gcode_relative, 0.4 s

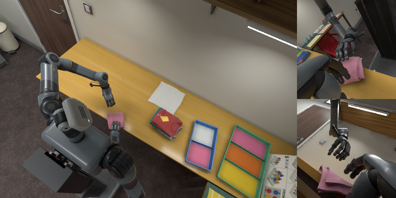R 316 31 829, 75 42 -50, 44 24 86, 72, tips 17 3 124, 28 90 125, 6 91 125, -16 91 121. L 425 176 921, 0 0 -100, 49 87 0, 43, tips 17 -17 123, 26 -77 125, 6 -77 125, -15 -77 121. Base. Camera -24 -319 2115, 48 18 -86, 52 -85 11

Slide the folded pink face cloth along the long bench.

T1 G91 G1 X17.7 Y12.2 Z-0.5 A0.1 B-0.1 C1.4 S71.5
T2 G91 G1 X0.0 Y0.0 Z0.0 A0.0 B0.0 C0.0 S43.3
